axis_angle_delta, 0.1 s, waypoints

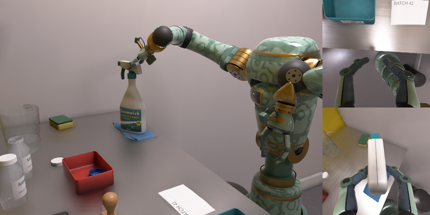R 409 -347 251, 41 -65 -64, -84 -54 1, 17, tips 0 -13 96, 0 15 97. L 329 240 132, 26 0 -97, 0 -100 0, 22, tips 0 16 96, 0 -17 97. Camera 783 628 405, -43 -86 -28, -89 45 -1

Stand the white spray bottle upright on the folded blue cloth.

right position: -0.1 0.2 0.2; rotation: -0.44 -0.83 -0.32 0.1; gripper: 0.3; thumb: 0.0 3.0 -2.1; index: 0.0 -3.9 -3.5
left position: 0.0 0.1 0.0; rotation: 0.04 -0.13 -0.99 0.7; gripper: 2.3; thumb: 0.0 0.0 0.0; index: 0.0 -0.1 0.0
